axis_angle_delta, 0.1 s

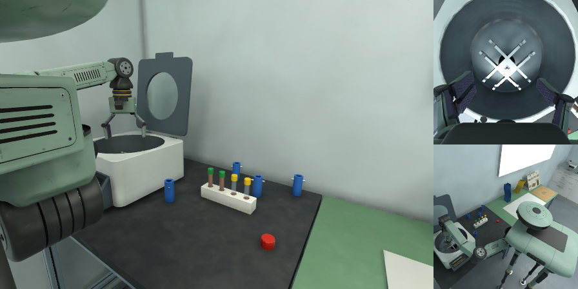R 667 294 183, 0 0 -100, 57 -82 0, 113. Base. Camera 68 -323 385, 89 36 -27, 38 -92 2

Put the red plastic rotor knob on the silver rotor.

position: 0.0 -0.2 0.5
base: 0.0 0.0 0.0
